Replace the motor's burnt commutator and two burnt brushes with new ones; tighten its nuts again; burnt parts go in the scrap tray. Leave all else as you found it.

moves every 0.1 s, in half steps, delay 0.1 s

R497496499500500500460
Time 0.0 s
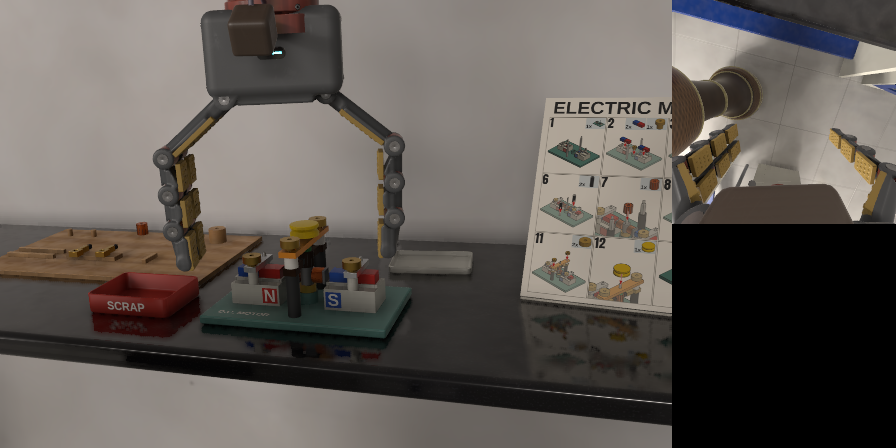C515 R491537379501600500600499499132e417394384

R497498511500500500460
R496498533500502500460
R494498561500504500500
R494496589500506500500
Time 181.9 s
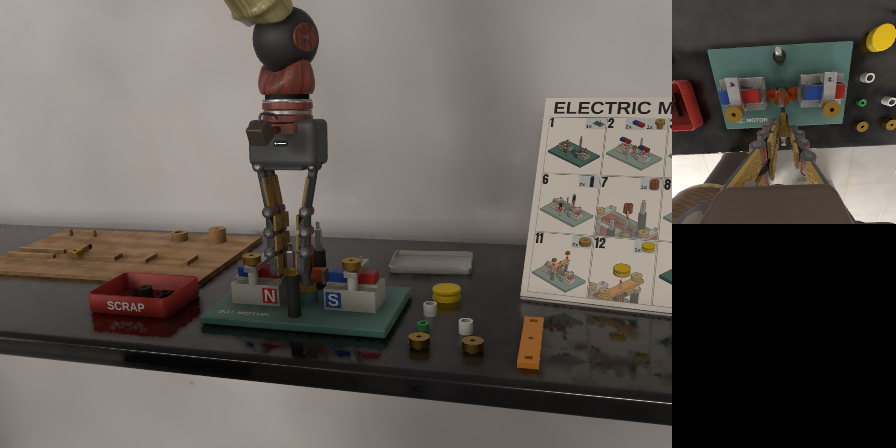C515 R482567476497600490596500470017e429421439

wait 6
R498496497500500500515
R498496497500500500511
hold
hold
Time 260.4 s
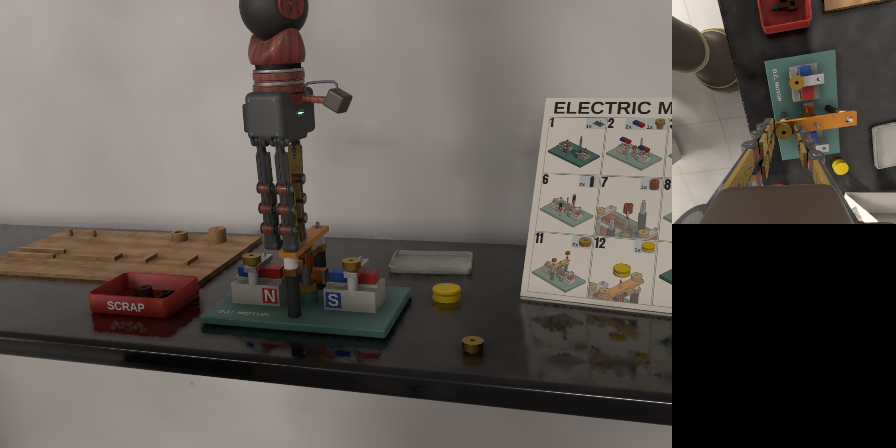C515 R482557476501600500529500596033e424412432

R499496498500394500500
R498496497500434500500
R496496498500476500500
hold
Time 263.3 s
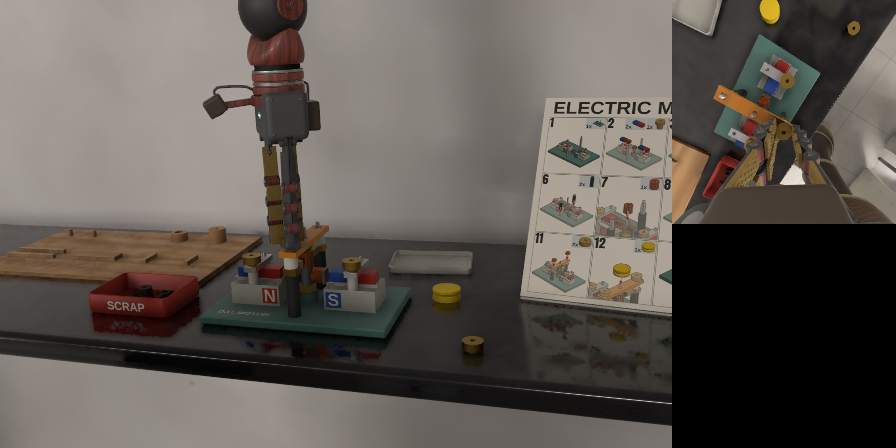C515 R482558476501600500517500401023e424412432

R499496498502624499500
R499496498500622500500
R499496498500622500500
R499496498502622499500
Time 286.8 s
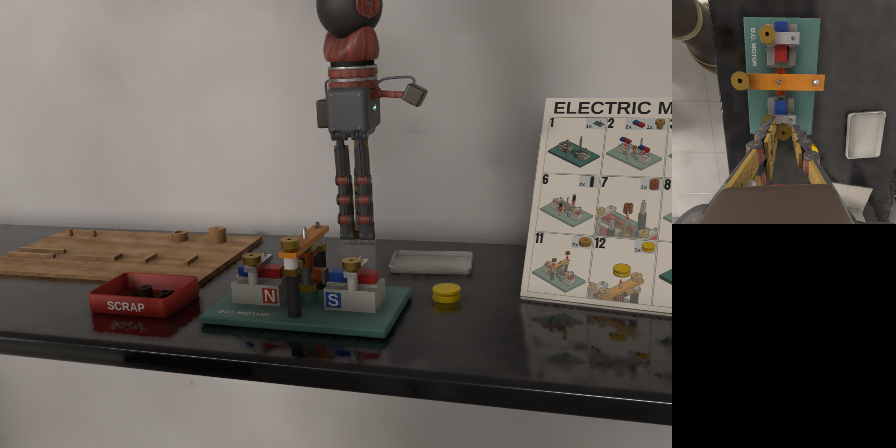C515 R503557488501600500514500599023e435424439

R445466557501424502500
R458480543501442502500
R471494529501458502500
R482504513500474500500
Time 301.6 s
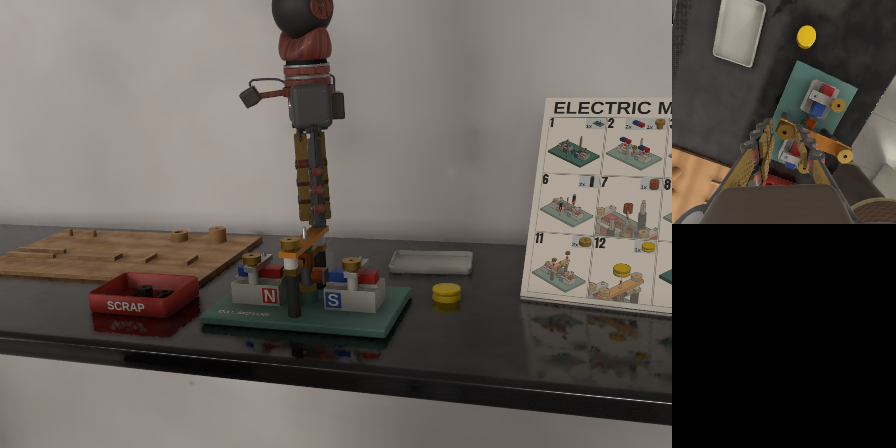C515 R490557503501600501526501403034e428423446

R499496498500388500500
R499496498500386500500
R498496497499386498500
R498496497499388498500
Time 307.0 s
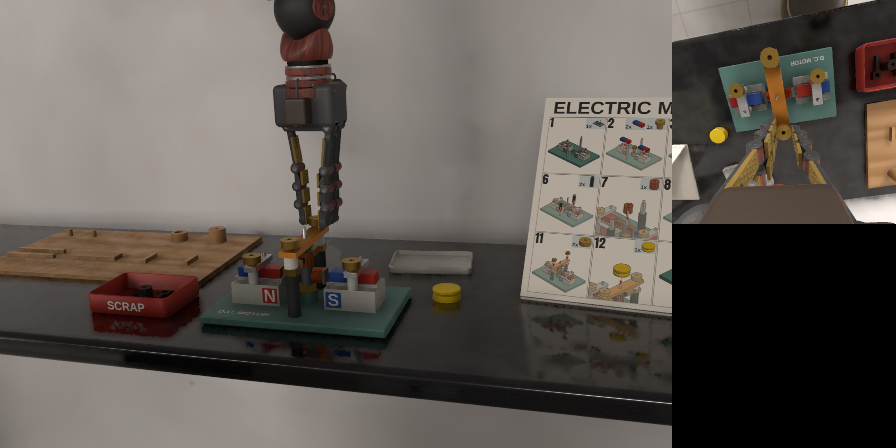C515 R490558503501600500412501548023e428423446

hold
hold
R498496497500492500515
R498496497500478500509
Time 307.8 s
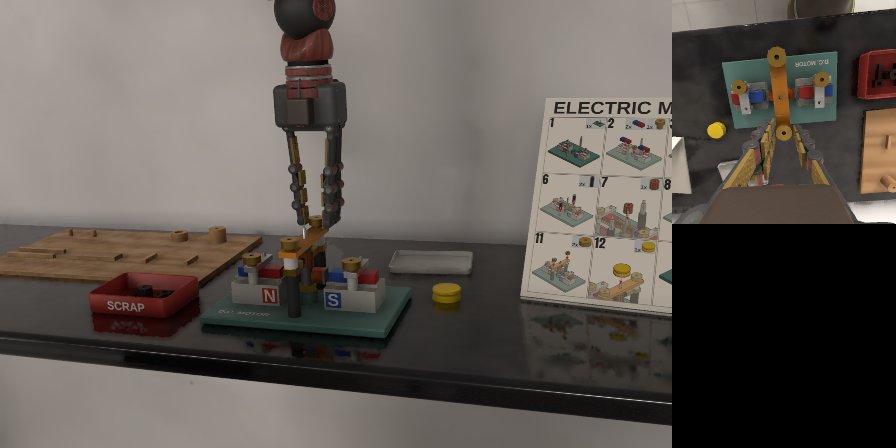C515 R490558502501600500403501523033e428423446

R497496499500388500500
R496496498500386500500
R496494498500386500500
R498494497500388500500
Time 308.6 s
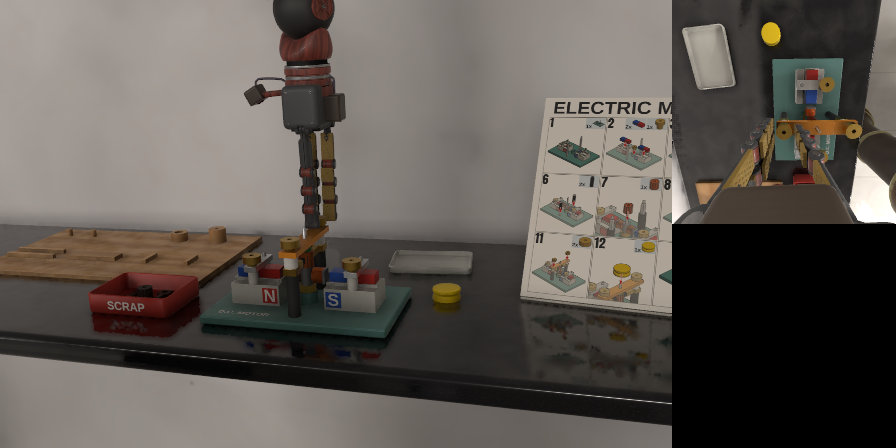C515 R490558503501600500485501401033e428423446

R496496498500388500500
R496496498500386500500
R498496497500386500500
R499496498502388499500
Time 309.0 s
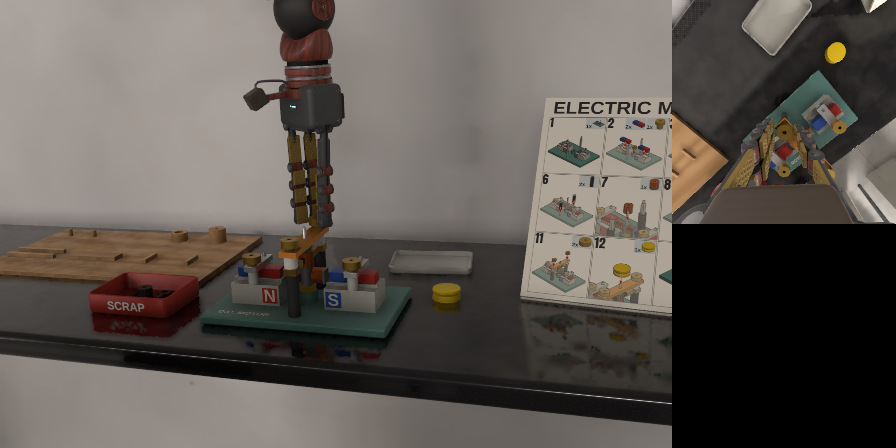C515 R489558503501600501563500422033e428423446

R499496498502388499500
R498496497499386498500
R498496497499386498500
R496496498500386500500
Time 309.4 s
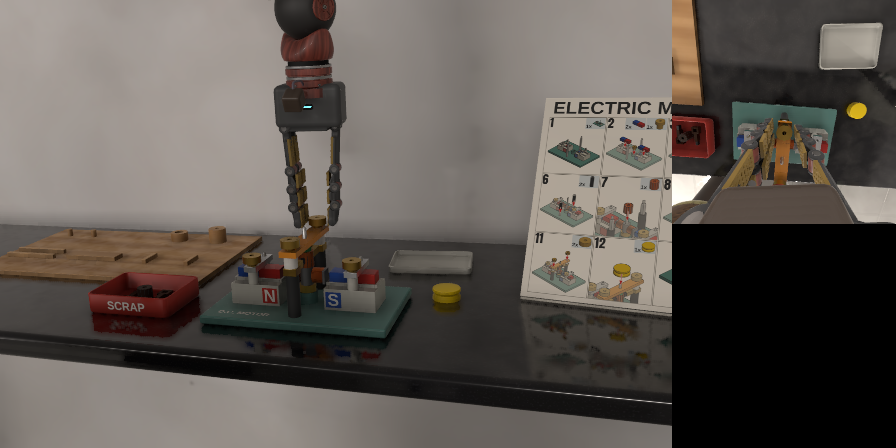C515 R490558503501600501600500494033e428423446

R497496499500388500500
R499496498500388500500
R499496498500386500500
R498496497500386500500
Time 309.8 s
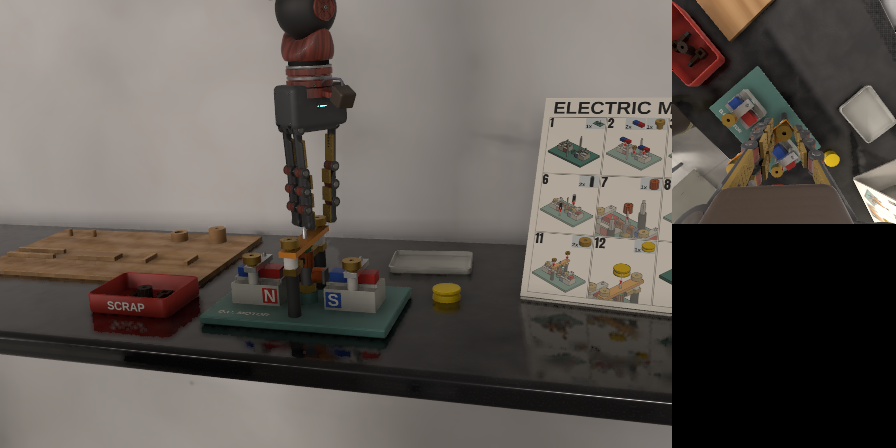C515 R490558503500600501572500569033e428424446

R496494498501388497500
R496494498502388499500
R497494499500386500500
R499498498500394500500
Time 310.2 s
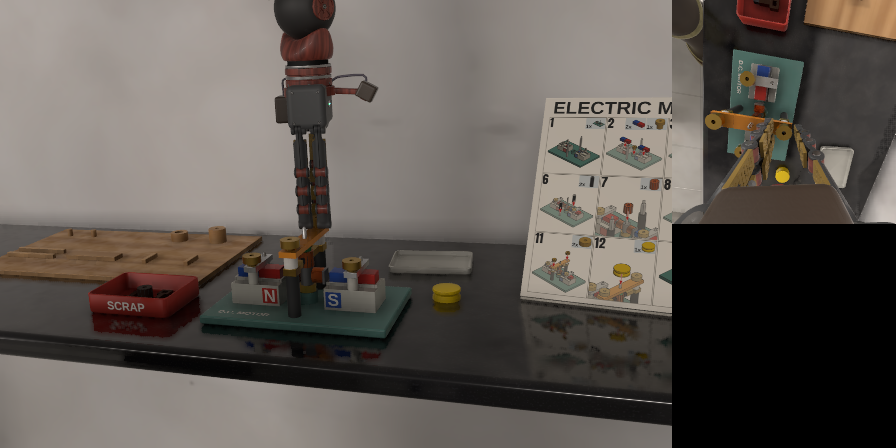C515 R490558503500600500498500600033e428423446

R499498498500434500500
R498496497500476500500
hold
hold
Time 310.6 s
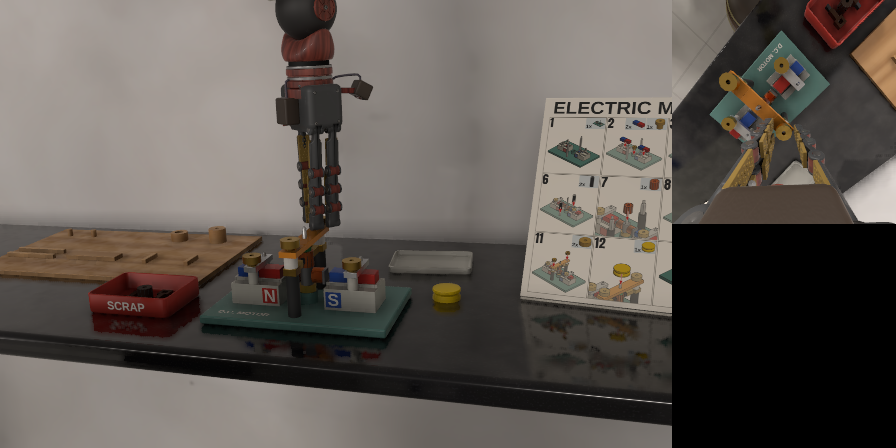C515 R490558503500600500449500586033e428424446

hold
hold
R497496499500502500486
R497496499500504500500
R499496498500508500500
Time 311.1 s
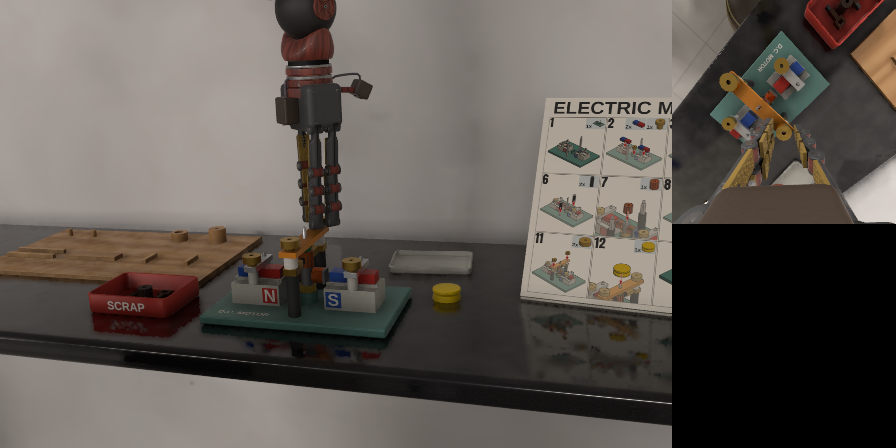C515 R490558503500600500450500587033e428424446

R498496497502520499500
R498496497502554499500
R496496498500588500500
R498496497500606500500
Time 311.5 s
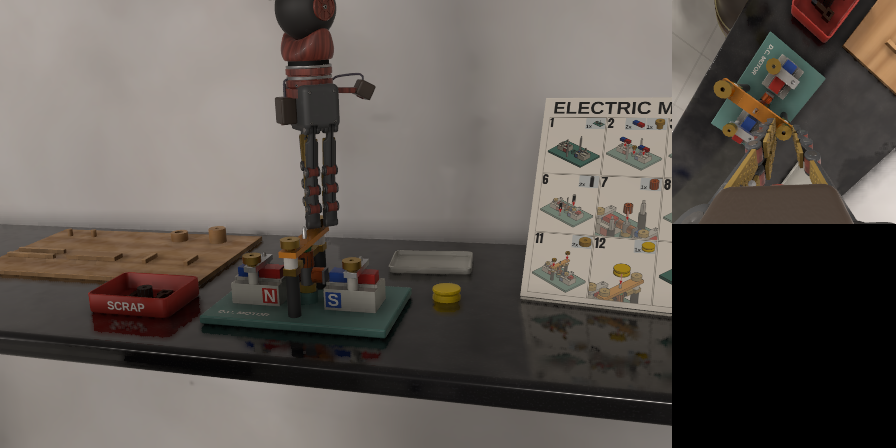C515 R490558503500600501468500595024e428423446

R498496497500610500500
R498496497500612500494
R496496498500614500500
R496496498500614500500
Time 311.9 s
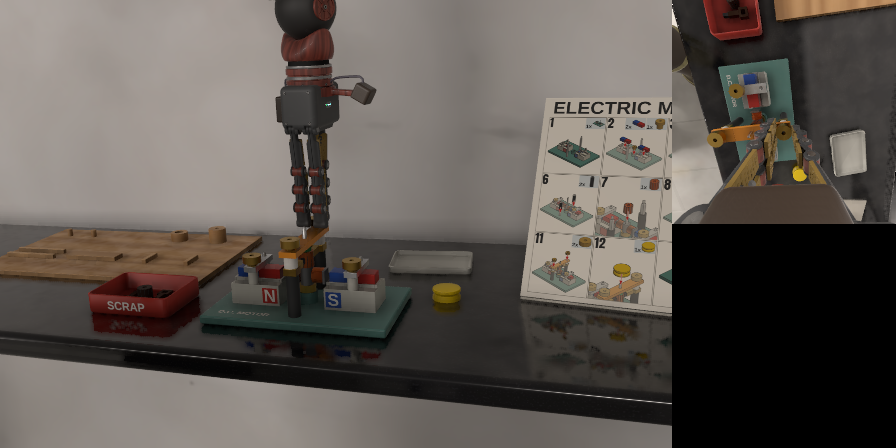C515 R490558503500600501545499589023e428423446

R496496498500612500500
R496496498501612502500
R496496498501614502500
R496496498500614500500
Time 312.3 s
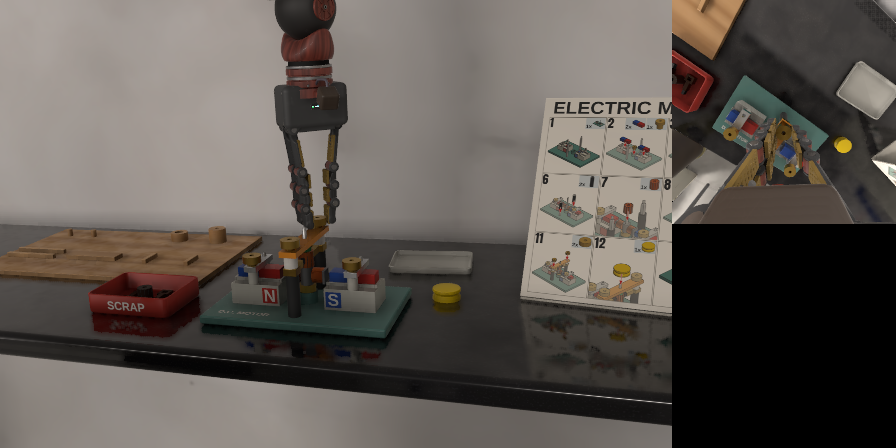C515 R490558503501600501596499527023e428423446

R496496498500614500500
R495496499500614500500
R495496499502614499500
R495496499503612501500
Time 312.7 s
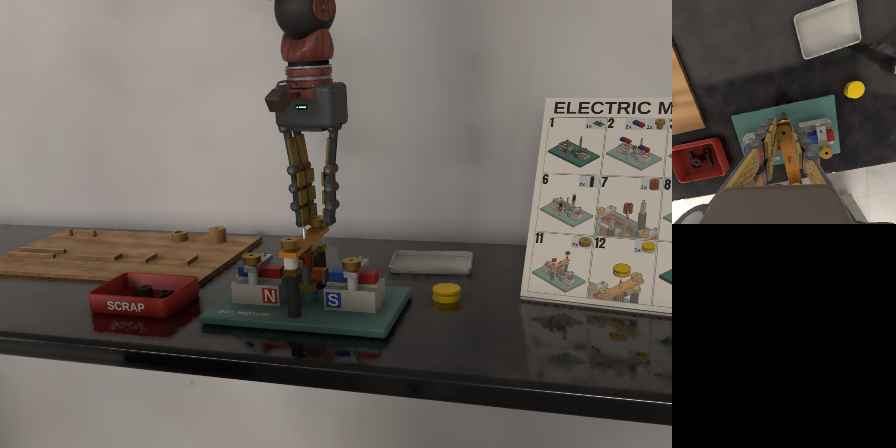C515 R490558503501600501585499447023e428423446

R495496499501612502500
R496496500501614502500
R496496500501614502500
R496496500502612499500
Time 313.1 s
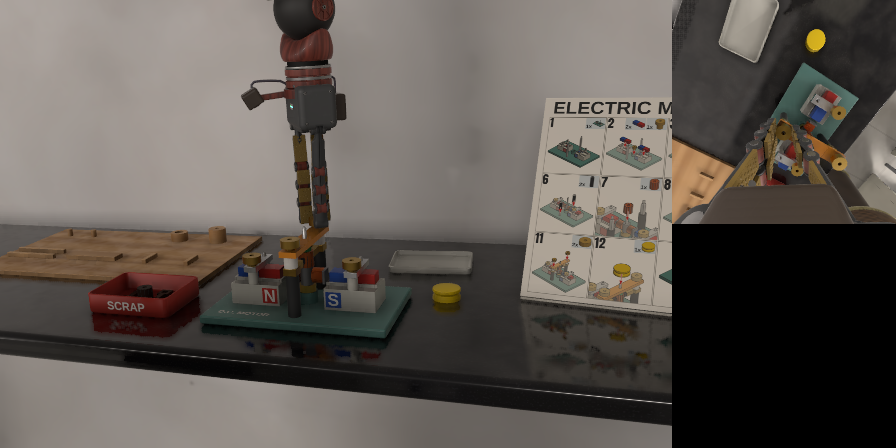C515 R490558502501600500518500402023e428423446

R496496500502612499500
R497496499502614499500
R497496499503614501500
R497496499503614501500
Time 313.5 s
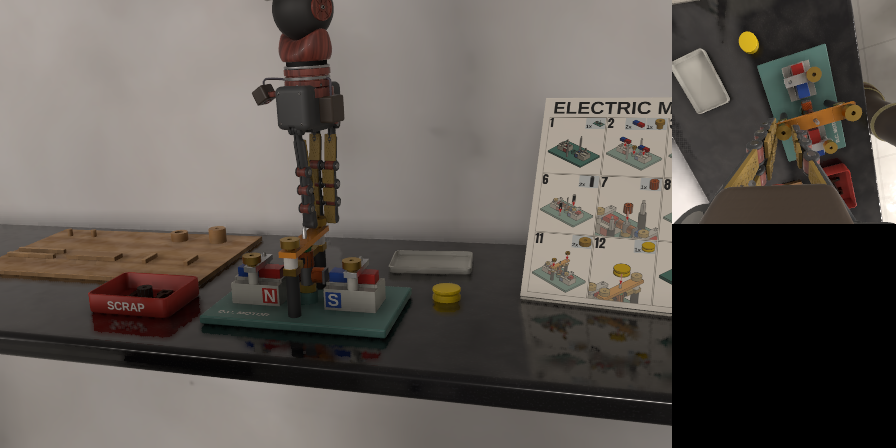C515 R490558502502600500440501420023e428423446

R497496499502612499500
R497496499502612499500
R497496499502614499500
R497496499502614499500
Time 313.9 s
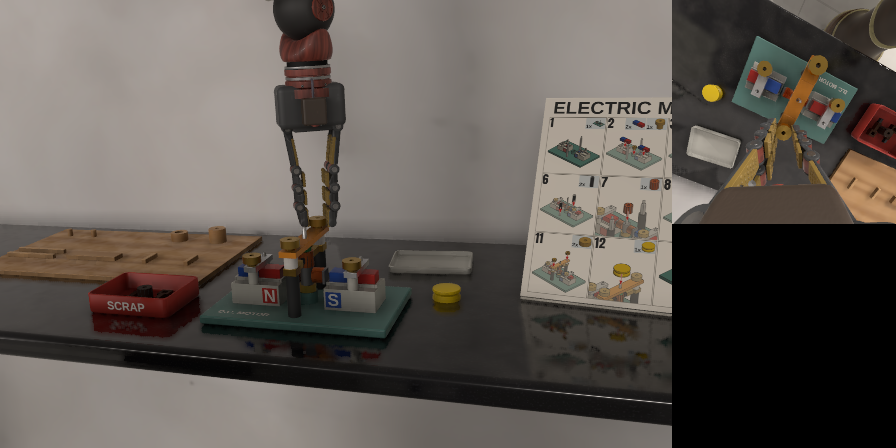C515 R490558502501600500401501490023e428423446

R499496498500606500500
R499496498500566500500
R499496498500526500500
hold
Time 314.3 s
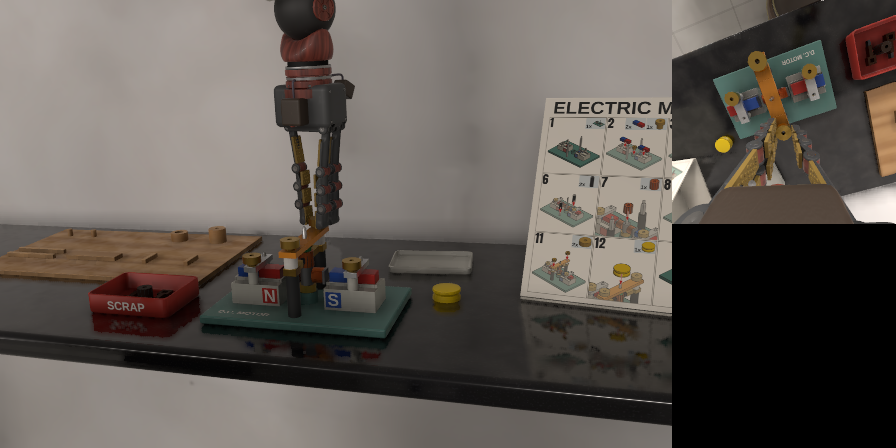C515 R490558503501600500417501556023e428424446

hold
hold
hold
R499496498502492499514
R499496498502478499510
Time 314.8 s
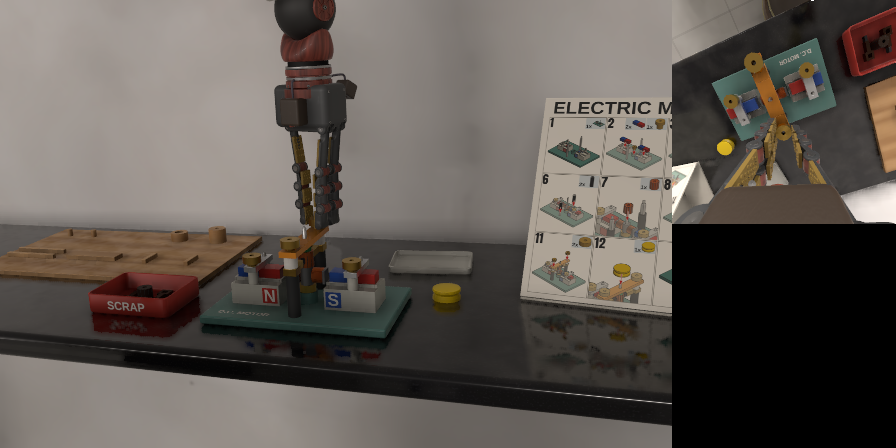C515 R490558503500600500418501558023e428424446

R499496498500444500500
R499496498500410500500
R499496498500388500500
R496496498500382500500
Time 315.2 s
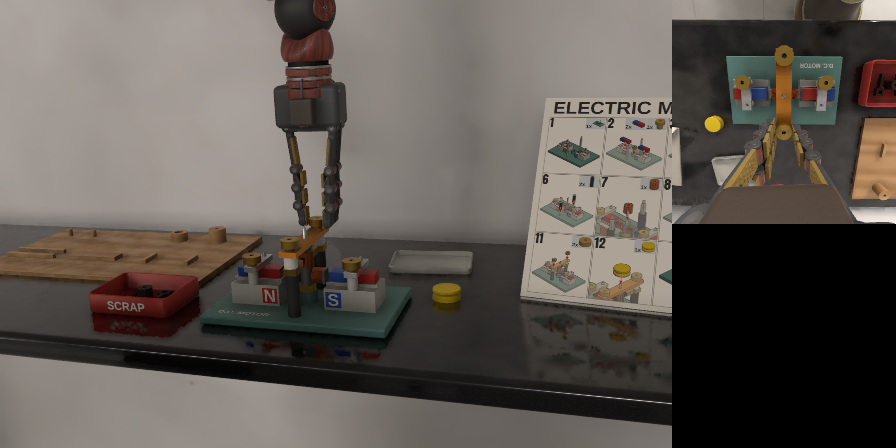C515 R490558503501600500401501514029e428424446

R495496496500380500500
R496494498500380500500
R498496497500380500500
R498496497500380500500
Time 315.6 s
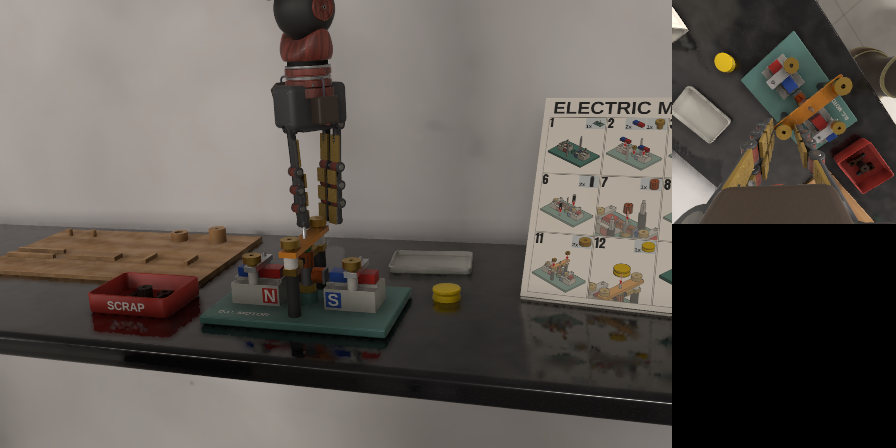C515 R490558503501600500426501432033e428423446

R498498497500380500500
R497496499500380500500
R496496498500380500500
R496496498500382500500
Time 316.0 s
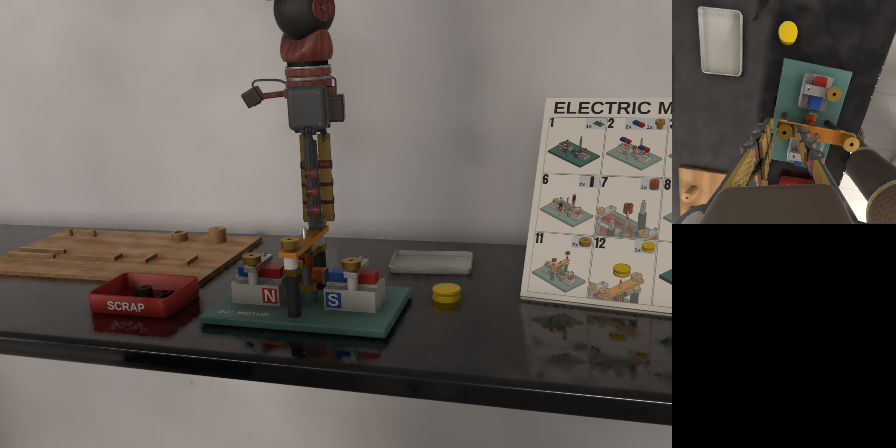C515 R490558503501600501505500400033e428423446

R498496497500382500500
R498496497500380500500
R499496498502380499500
R497496499502380499500
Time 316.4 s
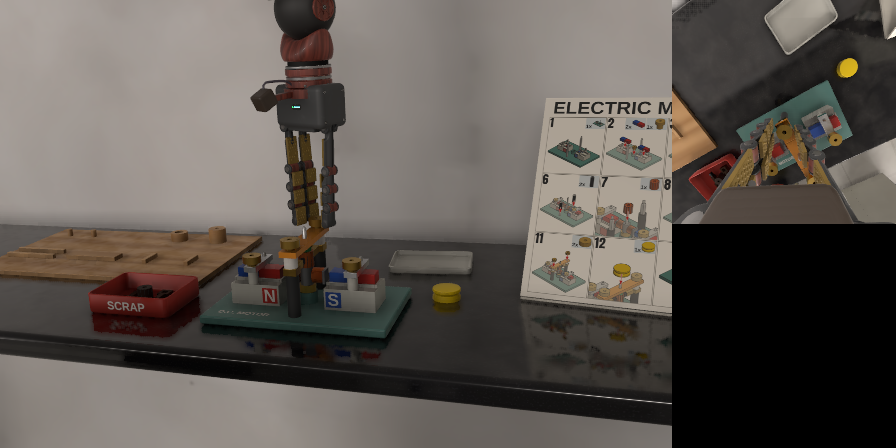C515 R490558503500600501580500440033e428423446

R496496498499380498500
R498496497499380498500
R498496497500380500500
R499496498500380500500
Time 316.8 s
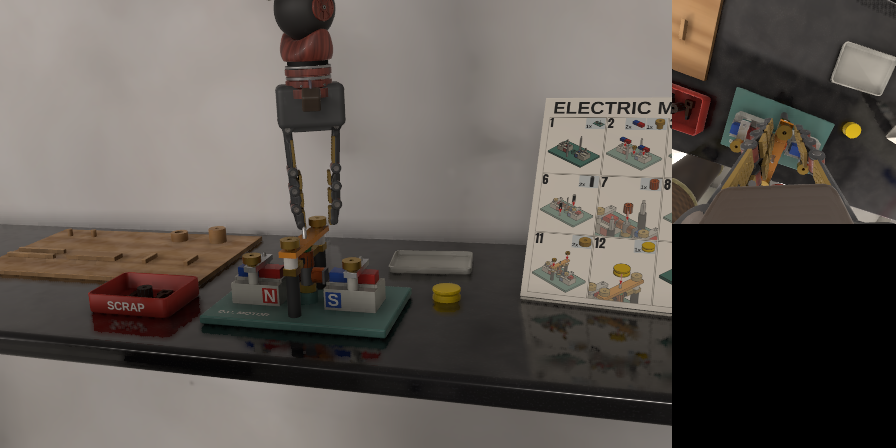C515 R490558503500600501597499523033e428423446

R499496498500380500500
R497496499499380498500
R496496498499380498500
R496496498500388500500
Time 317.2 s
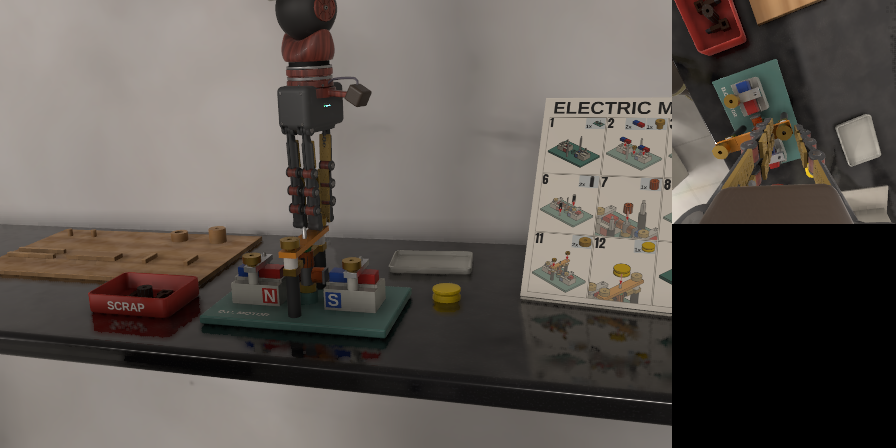C515 R490558503500600500544500590033e428424446

R498496497500430500500
R499496498502474499500
hold
hold
